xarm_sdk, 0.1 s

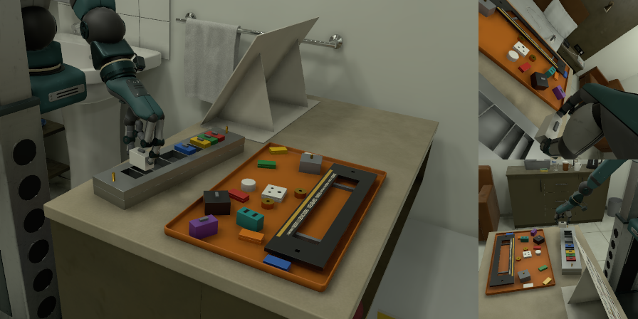R -107 -479 97, -13 2 -99, -17 -98 0, 25, tips 15 19 124, 15 73 125, 7 45 63. Base. Camera -733 -1013 475, 80 42 -43, 49 -87 6
arm.set_servo_cartesian([-107.4, -479.4, 96.8, 180.0, 7.8, -10.1])
arm.set_gripper_position(221)
arm.move_thumb(14.9, 18.8, 124.2)
arm.move_index(15.2, 72.6, 125.3)
arm.move_middle(6.5, 44.9, 63.1)
base.move(0.0, 0.0, 0.0)

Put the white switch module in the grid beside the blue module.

arm.set_servo_cartesian([-108.0, -479.1, 96.6, 180.0, 7.7, -10.0])
arm.set_gripper_position(87)
arm.move_thumb(16.7, 38.0, 120.1)
arm.move_index(18.0, 53.1, 120.1)
base.move(57.7, 0.2, 0.2)
